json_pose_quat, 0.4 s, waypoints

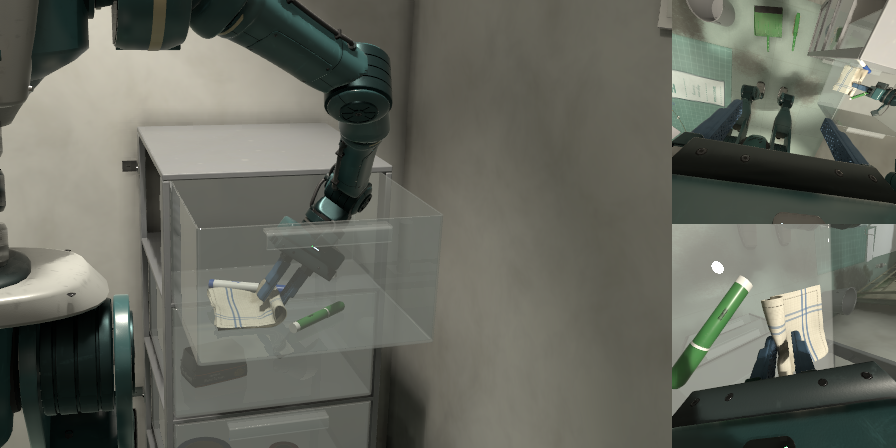R 366 -434 29, 1 57 -82, -1 82 57, 22. L 347 -65 467, 0 0 -100, 0 -100 0, 110. Camera -919 -105 564, 91 -30 -29, -31 -95 4
{"right": {"position": [0.366, -0.434, 0.029], "rotation": [0.004, -0.002, 0.954, 0.301], "gripper": 0.022}, "left": {"position": [0.347, -0.065, 0.467], "rotation": [0.001, 1.000, 0.001, 0.000], "gripper": 0.110}}

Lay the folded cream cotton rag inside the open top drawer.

{"right": {"position": [0.366, -0.450, 0.050], "rotation": [0.003, -0.001, 0.954, 0.301], "gripper": 0.024}}
